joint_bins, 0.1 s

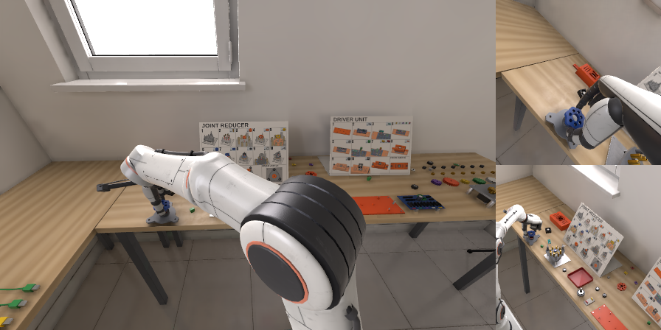R joints -47 14 94 -39 47 33, 545 452 73, 1 2 -100, 96 29 1, 33, tips 21 29 177, 21 103 178, 9 64 89, -14 60 80, -31 59 73. Torso joints 280. Base. Camera 30 154 586, 83 -4 -56, -5 -100 0

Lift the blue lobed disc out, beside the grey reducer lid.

128 128 131 127 124 132 34 128 128 128 128 128 128 128 128 128 128 128 128 128 128 128 128 128 128 128
